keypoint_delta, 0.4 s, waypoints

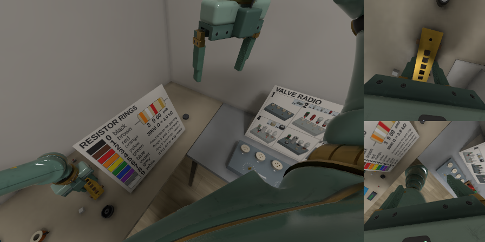R 91 145 281, 0 100 0, 91 0 41, 110. L -405 584 127, 0 100 0, 58 0 82, 41. Base. Camera 607, 0 77 64, 100 0 0

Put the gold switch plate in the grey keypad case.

L500484500495501492506501509 B500500500
